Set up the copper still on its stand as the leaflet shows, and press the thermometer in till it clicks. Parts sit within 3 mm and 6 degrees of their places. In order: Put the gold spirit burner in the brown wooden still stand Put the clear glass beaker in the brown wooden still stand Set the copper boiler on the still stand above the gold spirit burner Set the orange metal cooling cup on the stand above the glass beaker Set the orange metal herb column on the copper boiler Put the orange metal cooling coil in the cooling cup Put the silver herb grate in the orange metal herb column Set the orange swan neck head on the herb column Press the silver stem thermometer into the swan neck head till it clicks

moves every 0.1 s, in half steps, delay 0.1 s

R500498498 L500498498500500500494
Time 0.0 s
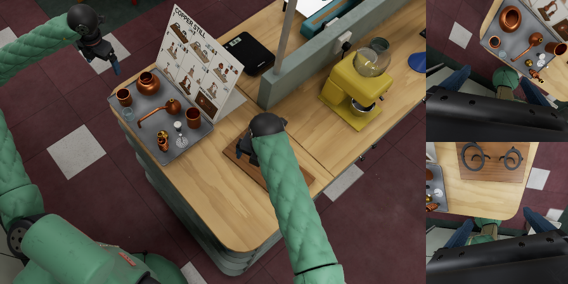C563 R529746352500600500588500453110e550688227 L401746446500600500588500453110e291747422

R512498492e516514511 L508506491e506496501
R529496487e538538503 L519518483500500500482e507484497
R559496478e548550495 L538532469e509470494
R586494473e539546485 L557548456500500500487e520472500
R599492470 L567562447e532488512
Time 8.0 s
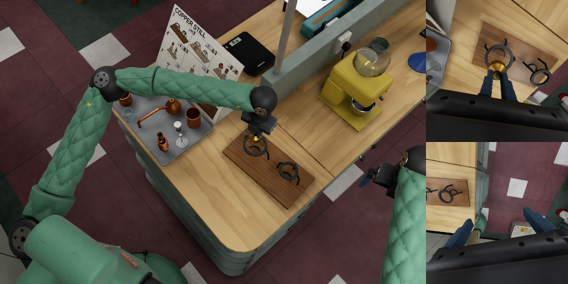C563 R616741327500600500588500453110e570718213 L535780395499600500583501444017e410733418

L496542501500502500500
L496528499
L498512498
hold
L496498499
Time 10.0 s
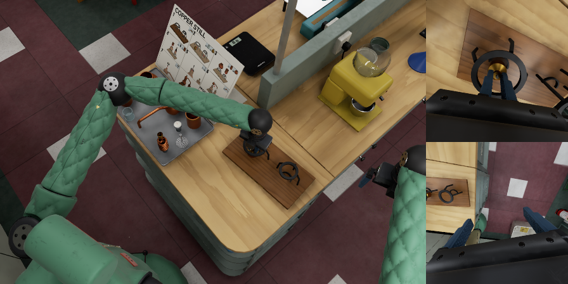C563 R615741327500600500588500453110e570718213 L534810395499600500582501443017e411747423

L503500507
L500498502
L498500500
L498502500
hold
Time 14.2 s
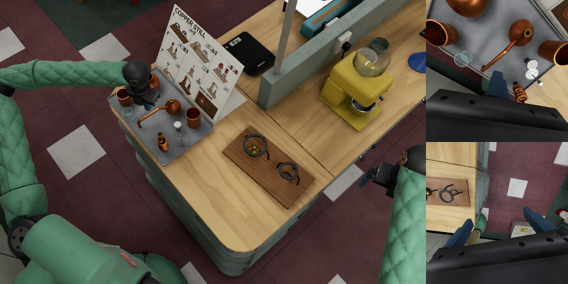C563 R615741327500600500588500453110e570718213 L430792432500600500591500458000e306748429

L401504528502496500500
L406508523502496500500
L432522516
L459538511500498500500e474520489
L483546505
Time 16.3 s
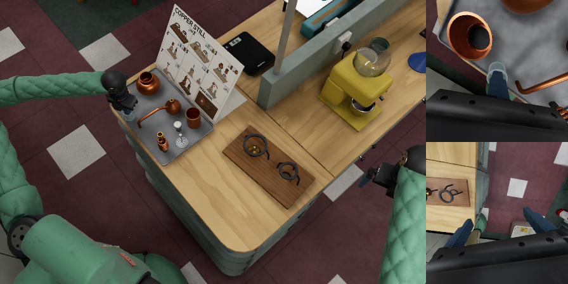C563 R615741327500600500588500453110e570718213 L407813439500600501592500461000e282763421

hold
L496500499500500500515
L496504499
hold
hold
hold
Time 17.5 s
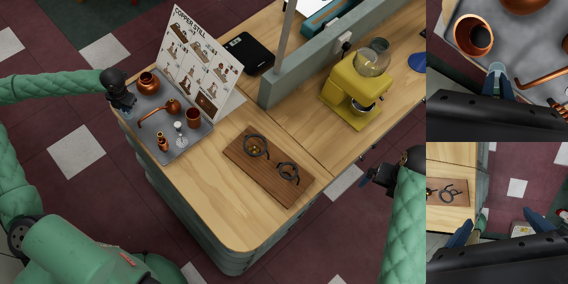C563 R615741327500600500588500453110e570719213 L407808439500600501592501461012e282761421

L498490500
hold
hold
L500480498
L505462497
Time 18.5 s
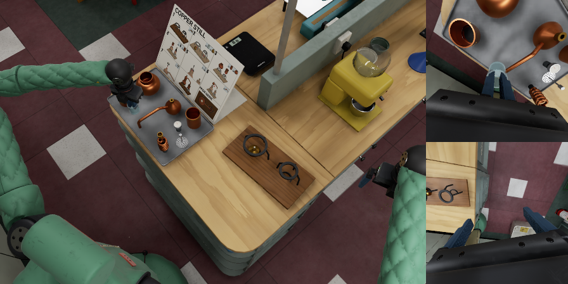C563 R615741327500600500588500453110e570718213 L419793435500600500592500460012e292753424

L594478454500504500500
L592478456500504498500
L596478453500504498500e607472524
L590478452500504500500e605468517
L591476448e605470514
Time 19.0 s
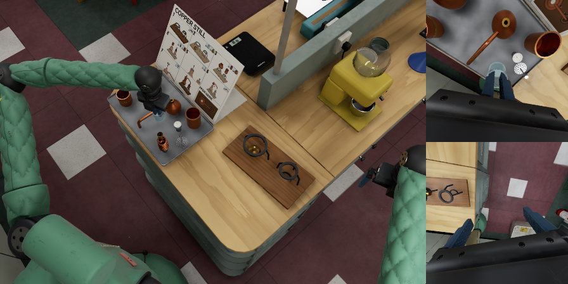C563 R615741327500600500588500453110e570718213 L446788422499600500590501457012e317744431

L586478451500502498500e602476509
L588480453500504498500e602482507
L592484452500504498500e609484504
L594488454500504498500e612486499
L596486455500504500500e615486495
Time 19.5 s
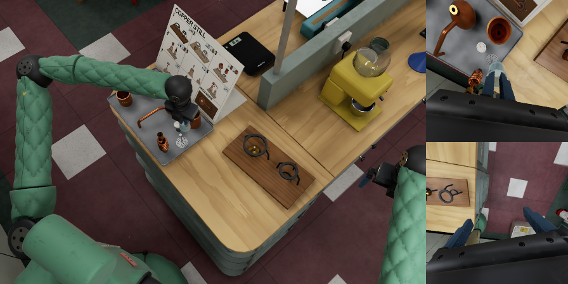C563 R615741327500600500588500453110e570718213 L472784409499600500589501454012e345736433

L596484455500504500500e612488490
L593482458500504498500e608490486
L587480461e603494483
L591478460500504498500e608494477
L591480458e609494471
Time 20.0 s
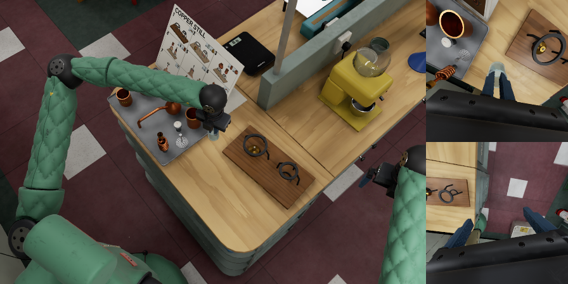C563 R615741327500600500588500453110e570718213 L498780398499600500587501451012e373731429

L596478457500504498500e610494466
L596478455e611496460
L593480458500502500500e607502459
L591484462500504500500e606506457
L589486458500504498500e603506452
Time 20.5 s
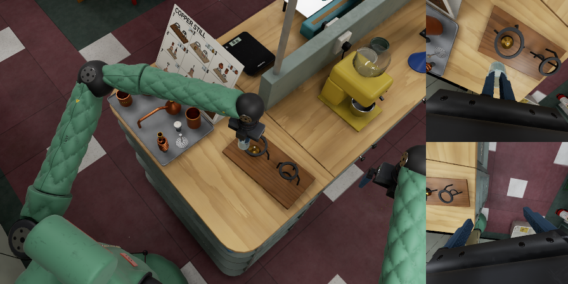C563 R616741327500600500588500453110e570718213 L526775386499600500585501448012e401728419

L588486453500504498500e602508446
L590480452500504498500
L590476456500504498500
L589480460
L584494463500502498500
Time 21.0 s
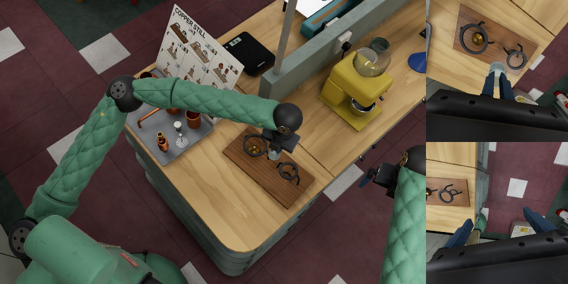C563 R615741327500600500588500453110e570718213 L551771374499600500584501445012e425727405

L560520473
L536546482502502498500
L513560494e530536491
L502562500e518536501
L498548502e518534501
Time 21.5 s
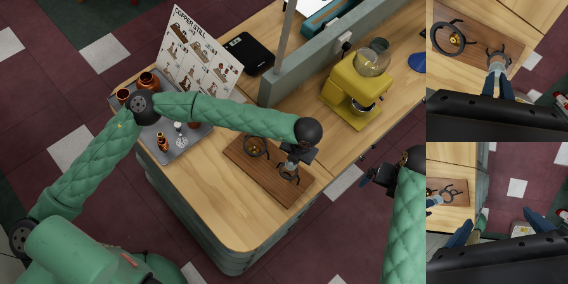C563 R615741327500600500588500453110e570717213 L564781369499600501583501444012e439733396

L500530500e519530497
L500512498e518522493
L498504498e516516493
Le516514493
hold
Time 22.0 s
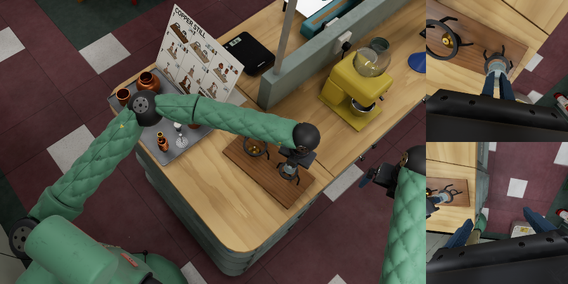C563 R615741327500600500588500453110e570718213 L564788369500600501583501444012e440737397

hold
hold
L497512495
L495528495
L494544497
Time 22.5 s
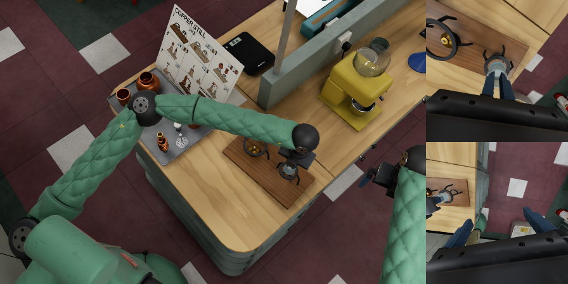C563 R615741327500600500588500453110e570718213 L564790368500600501583501444012e440737397

L494554501
L496552501
L496542499
L496522497
L498508498
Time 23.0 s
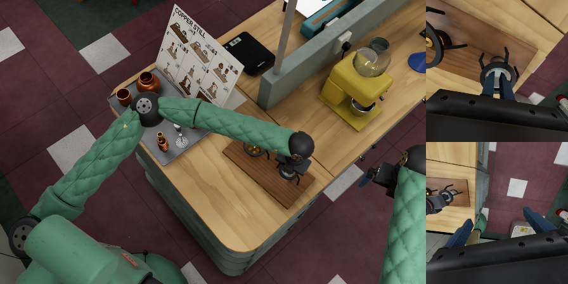C563 R615741327500600500588500453110e570718213 L564803369500600501583501444012e440744400

hold
hold
hold
L498500498
L499506496498500502500
L499514496493500505500
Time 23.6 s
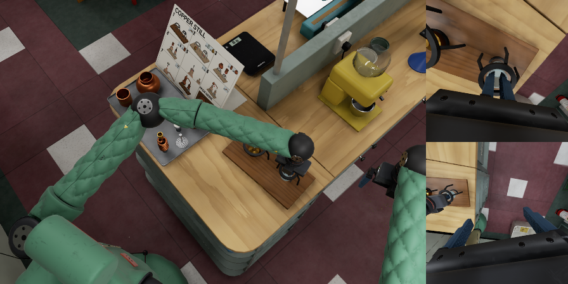C563 R615741327500600500588500453110e570718213 L564805368499600500583501444012e441745400

L494520497488500510500
L491520496490500510500e525532488
L493518495495500507500e521524488
L496510497503500496500e511512494
L502504502510500488500
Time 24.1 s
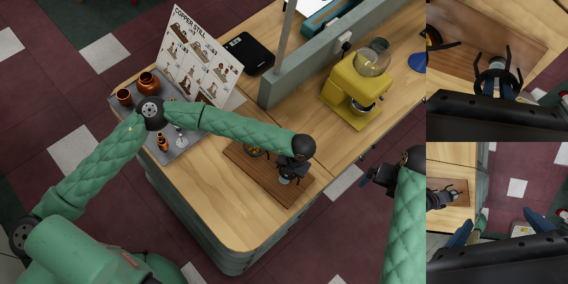C563 R615741327500600500588500453110e570718213 L564811367493600493583502444012e443750400

L501498504512500488500
L502498502508500491500
L500502500503500496500
L500504500
hold
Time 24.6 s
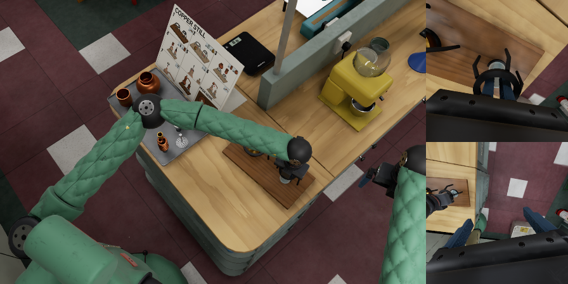C563 R615741327500600500588500453110e570718213 L564811368500600501583500444012e441747401

hold
L498504498500500498494
L498502498500500498494
L498502500500500498494
L498500500498500500495
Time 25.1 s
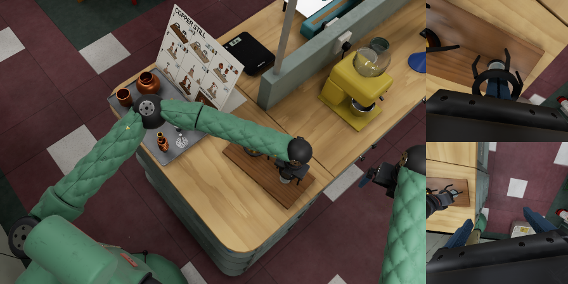C563 R615741327500600500588500453110e570718213 L565812368500600501583501444002e442747401

L496496499
hold
hold
hold
hold
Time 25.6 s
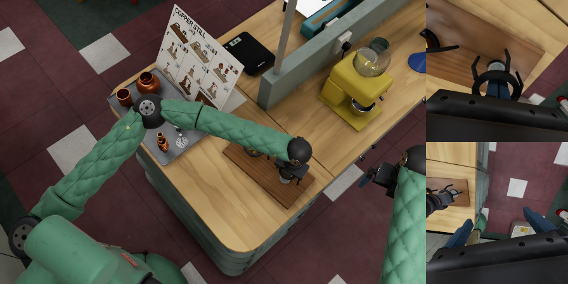C563 R615741327500600500588500453110e570718213 L565812368500600500583500444000e441748401

hold
hold
L496478499
L498456500
L496426499
L492404499
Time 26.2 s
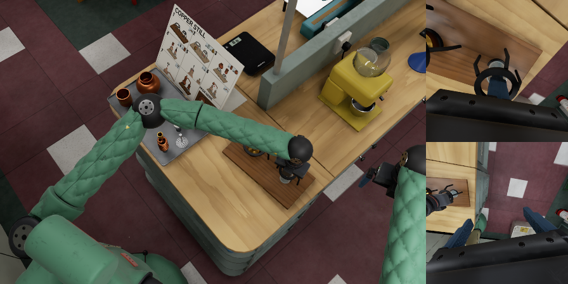C563 R615741327500600500588500453110e570718213 L565808368500600500583500444000e441746401

L482396507
L471402515500498500514e487462492
L451424536500496500509e472468511
L433448553500496500512e453482532
L424474561500494500500e443496544
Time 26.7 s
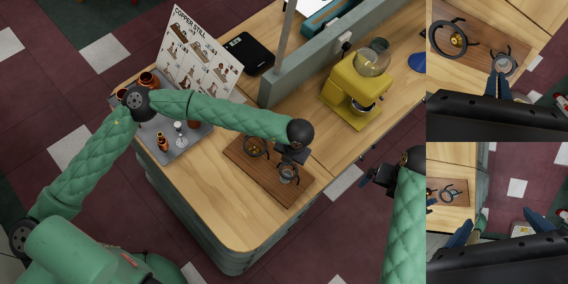C563 R615741327500600500588500453110e570718213 L558784372500600500584500445014e434734401

L417490562500494502503e438504547
L415496562500494502500e434506547
L413496563500494500505e428506548
L415494562500494500500e431508542
L415494563500494502504e428510539
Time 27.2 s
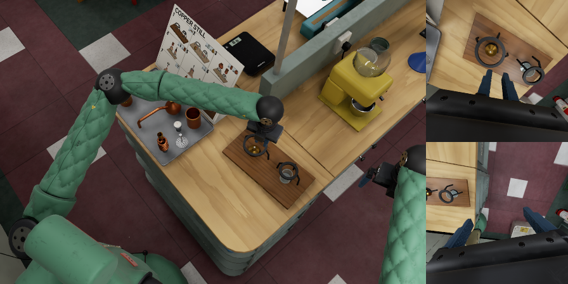C563 R615741327500600500588500453110e570718213 L536781390500600500586500450022e411731416

L408496566500492502500e428510537
L409496562500492500505e424510535
L411498561500494500500e425512531
L413496561500494502505e432512526
L417494564500494502500e430512524
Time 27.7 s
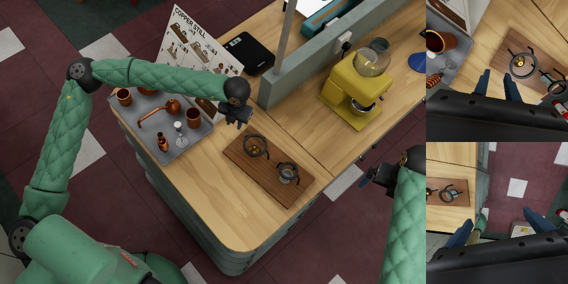C563 R615741327500600500588500453110e570718213 L513780407500600500590500455031e387731426

L421492565500494500505e433514520
L418492566500494500500e432516518
L414494569500494500504e430516515
L412494569500494500500e430516513
L411496565500494500505e429516511
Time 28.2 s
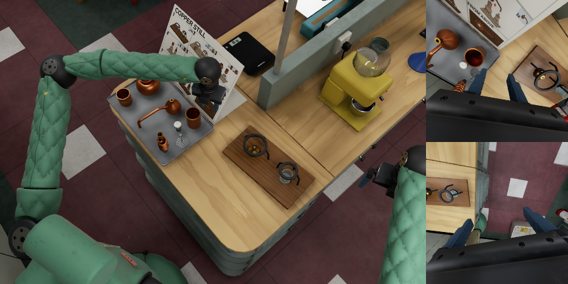C563 R615741327500600500588500453110e570718213 L490779426500600500592500461045e363734432

L408496566500492500500e429516509
L415494563500492502505e438518507
L413494565500494502500e438520505
L413496561500494500504e439518501
L413498561500494500500e439518499
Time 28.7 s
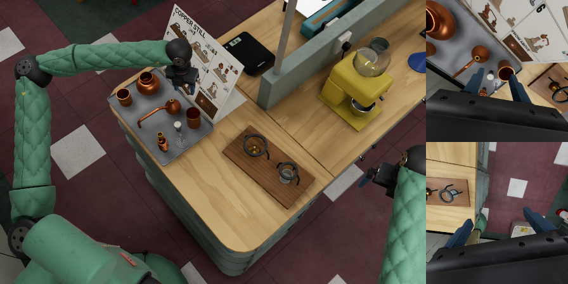C563 R615741327500600500588500453110e570718213 L466779445500600500594500467055e341737433

L415500562500494500505e445522500
L417498562502494500500e449520499
L415494563502494500505e450516495
L419492564500492500500e454514494
L419494564500492500500
